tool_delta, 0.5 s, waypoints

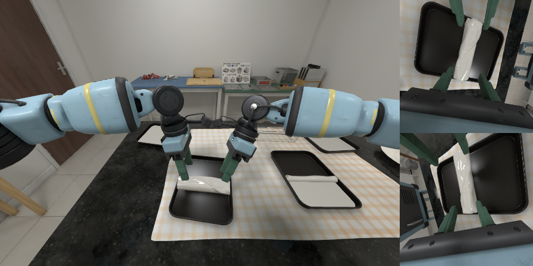R 78 337 266, -38 86 -35, 7 40 91, 44. L -39 320 270, 19 96 -20, -10 -18 -98, 58. Base. Head 0 35. Camera 406, 0 57 82, 100 0 0

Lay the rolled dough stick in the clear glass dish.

R478489465487483482501 L512501507505495500500 B500500500
